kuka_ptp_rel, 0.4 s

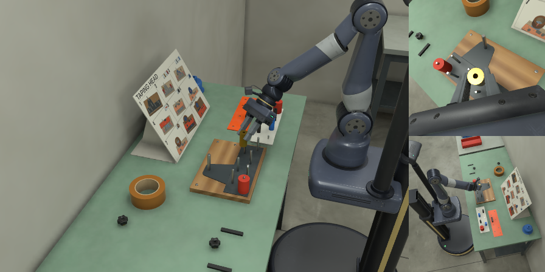R joints -7 9 122 59 32 89, 412 147 150, 41 51 -76, 78 -63 0, 27. Torso joints 502. Base. Camera 167 1325 997, 26 -77 -58, -95 -31 -1

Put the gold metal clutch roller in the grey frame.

PTP_REL {A1 -9.99, A2 3.67, A3 -4.44, A4 -1.44, A5 2.03, A6 -0.14}
GRIP(1.1)
